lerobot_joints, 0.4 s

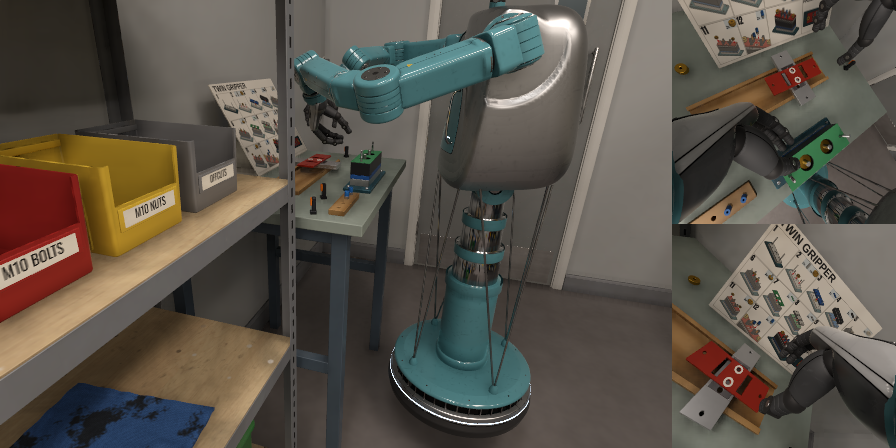R joints 89 43 -92 112 47 -81 84, 524 -180 997, 0 1 -100, 98 -18 0, 70, tips 15 4 124, 24 89 125, 7 89 125. L joints 72 24 -67 83 94 -87 54, 429 29 1000, -77 -31 -55, -63 32 71, 21, tips 15 -29 125, 23 -64 126, 6 -65 126. Torso joints 341. Base. Camera 294 1220 1210, 11 -92 -37, -99 -13 3
{"right_j1.pos": 89.4, "right_j2.pos": 43.4, "right_j3.pos": -91.7, "right_j4.pos": 112.4, "right_j5.pos": 46.7, "right_j6.pos": -80.5, "right_j7.pos": 84.2, "right_grip.pos": 72, "right_thumb_x.pos": 14.7, "right_thumb_y.pos": 4.5, "right_thumb_z.pos": 124.4, "right_index_x.pos": 23.6, "right_index_y.pos": 89.1, "right_index_z.pos": 125.4, "right_middle_x.pos": 6.8, "right_middle_y.pos": 88.9, "right_middle_z.pos": 125.2, "left_j1.pos": 72.4, "left_j2.pos": 24.0, "left_j3.pos": -66.5, "left_j4.pos": 82.9, "left_j5.pos": 94.1, "left_j6.pos": -87.0, "left_j7.pos": 53.7, "left_grip.pos": 22, "left_thumb_x.pos": 15.0, "left_thumb_y.pos": -28.9, "left_thumb_z.pos": 124.5, "left_index_x.pos": 23.4, "left_index_y.pos": -64.2, "left_index_z.pos": 125.5, "left_middle_x.pos": 6.1, "left_middle_y.pos": -65.0, "left_middle_z.pos": 125.7, "t1.pos": 341.3, "forward.pos": 0.0, "left.pos": 0.0, "turn_left.pos": 0.0}

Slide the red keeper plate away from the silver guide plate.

{"right_j1.pos": 88.2, "right_j2.pos": 39.5, "right_j3.pos": -91.8, "right_j4.pos": 109.8, "right_j5.pos": 45.4, "right_j6.pos": -81.0, "right_j7.pos": 85.5, "right_grip.pos": 73, "right_thumb_x.pos": 14.7, "right_thumb_y.pos": 4.3, "right_thumb_z.pos": 124.4, "right_index_x.pos": 23.6, "right_index_y.pos": 89.0, "right_index_z.pos": 125.3, "right_middle_x.pos": 6.8, "right_middle_y.pos": 89.1, "right_middle_z.pos": 125.2, "left_j1.pos": 73.8, "left_j2.pos": 27.2, "left_j3.pos": -65.8, "left_j4.pos": 89.1, "left_j5.pos": 91.3, "left_j6.pos": -86.8, "left_j7.pos": 45.6, "left_grip.pos": 22, "left_thumb_x.pos": 15.1, "left_thumb_y.pos": -28.6, "left_thumb_z.pos": 124.6, "left_index_x.pos": 23.4, "left_index_y.pos": -64.2, "left_index_z.pos": 125.5, "left_middle_x.pos": 6.1, "left_middle_y.pos": -65.0, "left_middle_z.pos": 125.7, "t1.pos": 341.3, "forward.pos": 0.0, "left.pos": 0.0, "turn_left.pos": 0.0}
